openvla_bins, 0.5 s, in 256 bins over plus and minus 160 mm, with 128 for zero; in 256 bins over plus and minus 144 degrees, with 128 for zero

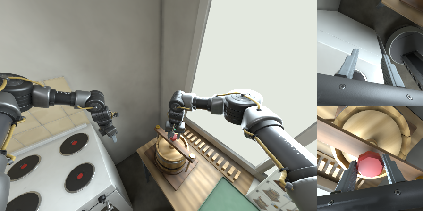R 95 203 680, 0 78 62, -99 -7 9, 49. L -288 204 659, 0 78 62, 77 39 -50, 44. Base. Camera 861, 0 -79 -62

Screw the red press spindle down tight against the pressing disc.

128 128 128 128 128 128 141 128 128 128 128 128 128 103 128 128 128
